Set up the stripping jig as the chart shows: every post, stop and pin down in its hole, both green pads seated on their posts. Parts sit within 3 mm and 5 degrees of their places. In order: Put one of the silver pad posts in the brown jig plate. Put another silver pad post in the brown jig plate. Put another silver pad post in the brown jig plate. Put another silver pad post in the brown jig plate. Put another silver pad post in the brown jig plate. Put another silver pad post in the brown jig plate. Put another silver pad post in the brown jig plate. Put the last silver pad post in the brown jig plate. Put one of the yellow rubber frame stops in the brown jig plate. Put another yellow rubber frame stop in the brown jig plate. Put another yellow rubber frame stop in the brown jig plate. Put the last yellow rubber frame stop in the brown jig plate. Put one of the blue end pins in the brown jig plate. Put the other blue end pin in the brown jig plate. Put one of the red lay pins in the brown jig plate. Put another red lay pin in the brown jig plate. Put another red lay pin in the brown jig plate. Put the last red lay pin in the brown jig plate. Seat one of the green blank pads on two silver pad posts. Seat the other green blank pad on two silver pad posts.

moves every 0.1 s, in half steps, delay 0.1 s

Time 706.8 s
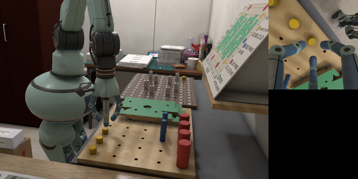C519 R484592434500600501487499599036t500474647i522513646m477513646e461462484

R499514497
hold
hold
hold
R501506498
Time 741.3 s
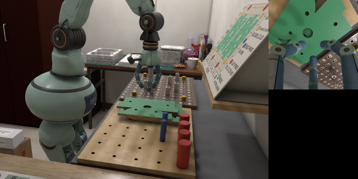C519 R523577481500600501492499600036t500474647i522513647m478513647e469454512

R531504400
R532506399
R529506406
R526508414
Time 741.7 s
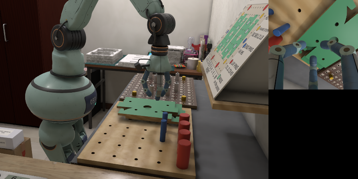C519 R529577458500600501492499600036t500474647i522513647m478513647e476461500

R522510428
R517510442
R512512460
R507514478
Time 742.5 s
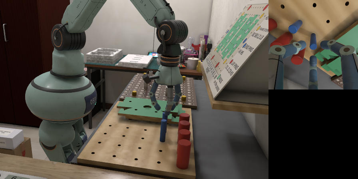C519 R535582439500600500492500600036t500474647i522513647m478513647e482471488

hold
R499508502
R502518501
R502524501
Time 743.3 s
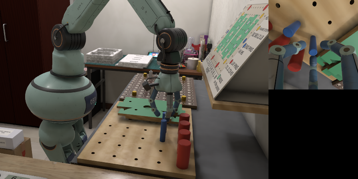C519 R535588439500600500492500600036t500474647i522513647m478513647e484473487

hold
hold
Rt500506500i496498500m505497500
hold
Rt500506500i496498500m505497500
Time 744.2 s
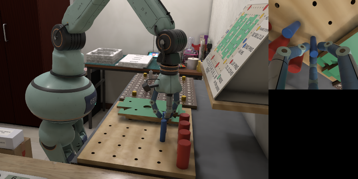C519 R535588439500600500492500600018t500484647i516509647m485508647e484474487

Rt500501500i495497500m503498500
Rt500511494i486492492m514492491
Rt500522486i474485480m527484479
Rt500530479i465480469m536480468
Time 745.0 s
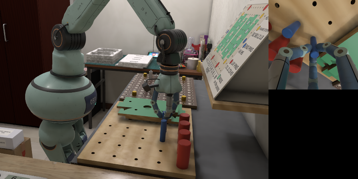C519 R535588439500600500492500600011t500488646i513508646m488506646e484474487

R500484500
R500476500
R501464503
R499456512
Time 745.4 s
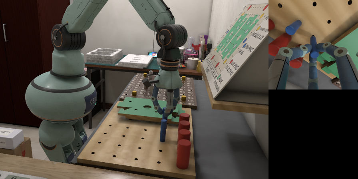C519 R535584439500600500492500600011t500488645i513508646m488506646e483472488

R500456536
R498462564
R499476588
R498490604
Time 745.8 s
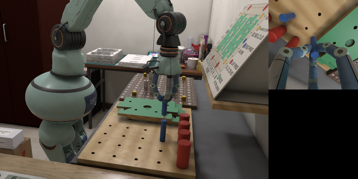C519 R535575449500600499492501600011t500488645i513508646m488506646e479466494

R498498607t500526482i467479470m535482470
R500500608
R502500609
R503500608
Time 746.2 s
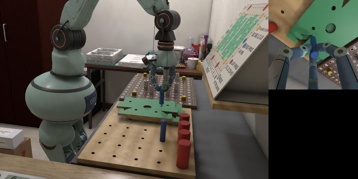C519 R535575473500600499492501600011t500488645i513508646m488506646e476459506

R506500610
R508500611
R508500611
R507498608
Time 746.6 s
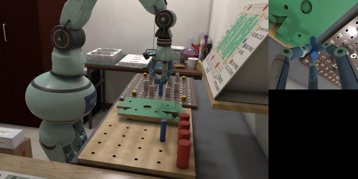C519 R536575497500600499492501600011t500488645i513508646m488506646e474455517

R507498608
R508500611
R510502610
R512502609
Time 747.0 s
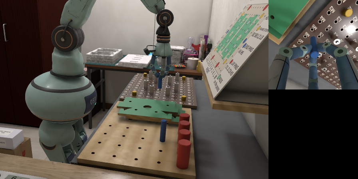C519 R538574521500600499492501600011t500488645i513508646m488507646e473454526

R514502608
R516500609
R515500607
R514500608
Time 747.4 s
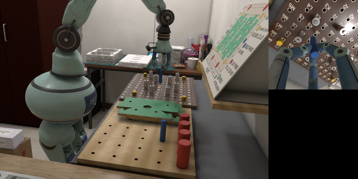C519 R541575545500600499492501600011t500489645i513508646m488507646e476455534

R516500609
R520500610
R519500609
R515502607
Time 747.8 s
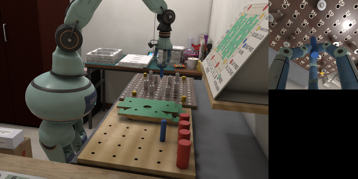C519 R545575569500600499492501600011t500489645i513508646m488507646e480458544

R518500606
R522498608
R523500607
R521504605
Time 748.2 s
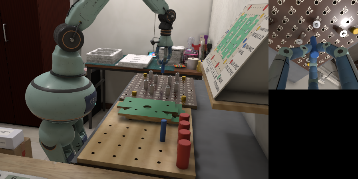C519 R549574593500600499492501600011t500489645i513508646m488507646e485464555

R522508601t500526483i467478469m535483470
R522512594
R519518580
R514522565
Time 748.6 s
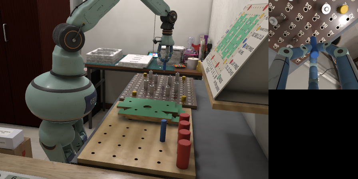C519 R554576614499600499492501600011t500489645i513508646m489507646e490474567

R511526545
R507530529
R503526514
R501520503
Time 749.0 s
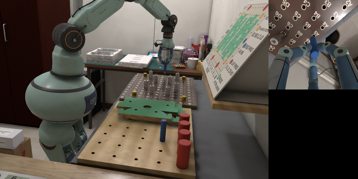C519 R556582623500600499492501600011t500489645i513508646m489507646e494483575

hold
hold
R500500500
hold
R500500500501500498500
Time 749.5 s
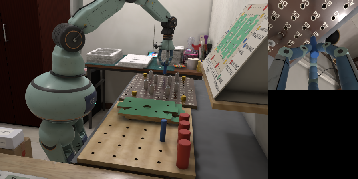C519 R556584623500600500492500600011t500489645i513508646m489507646e494484575

R501502498506500499500
R501508496509500501500
R501512496
R499516497i466479468m534482470
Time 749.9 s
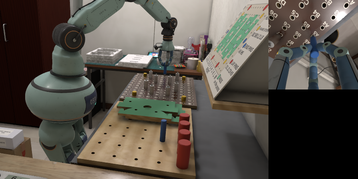C519 R556586623500600504492496600011t500489645i513507646m489507646e494483574

R500518500
R502516501
hold
hold
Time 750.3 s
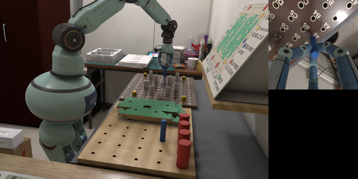C519 R556589623500600504492496600010t500489645i513508646m489507646e495485574

hold
Rt500513493i480488487m520490488
Rt500499500i499500500m501500500
Rt500498500i502501500m498501500
Rt500496500i503502500m497502500
Rt500491500i507504500m492505500
Rt500489500i508505500m491505500
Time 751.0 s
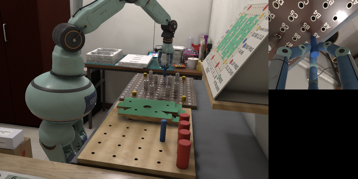C519 R556589623500600504492496600016t500485646i516509647m486508647e495485574

Rt500493500i505503500m494503500
Ri501501500
Rt500500501
R498500499
R498490499
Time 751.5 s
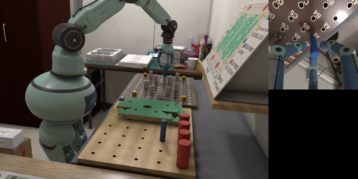C519 R556589623500600504492496600033t500476646i522513647m479512647e495485574

R500474500
R499462487
R497454462
R492460432
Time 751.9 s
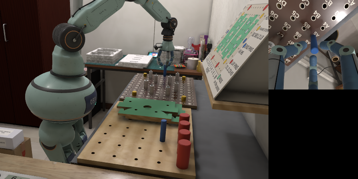C519 R556584622500600504492496600033t500476647i521513647m479512647e494482573

R489474408
R488488398
R490494397
R488498398
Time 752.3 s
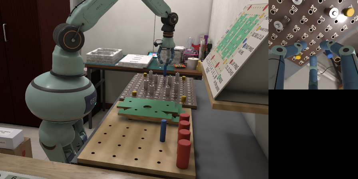C519 R554578603500600505492495600033t500476647i521513647m479512647e490471562

R486498399
R486498395497500501500
R489500394
R490502392
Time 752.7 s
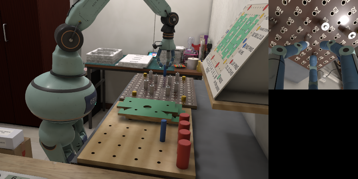C519 R551577581500600504492496600033t500476647i521513647m479512647e486464550

R489500394
R487500393497500501500
R488500396
R489500394
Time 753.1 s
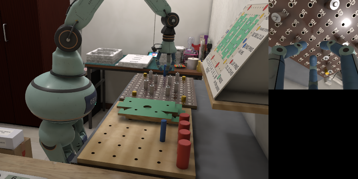C519 R548578557500600504492496600033t500476647i521513647m479512647e483459540

R489498394497500501500
R489496394
R489496394
R488498391497500501500
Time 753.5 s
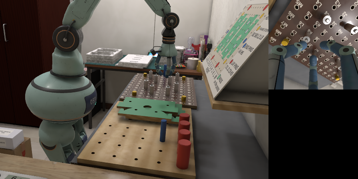C519 R545577533500600503492497600033t500476647i521513647m479512647e480457530

R488500391
R487502393
R486502392
R487502393496500499500
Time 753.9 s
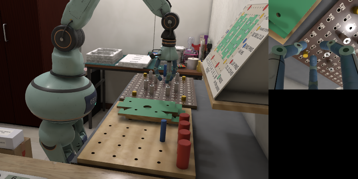C519 R543577510500600503492497600033t500476647i521513647m479512647e479457521

R491500395
R492500393
R492502393
R488502391
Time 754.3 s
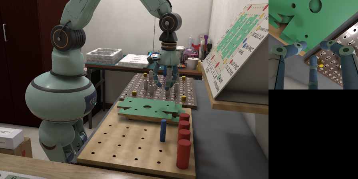C519 R540577486500600502492498600033t500476647i521513647m479512647e479459512

R484502391
R484502391
R486502395497500501500
R488502396
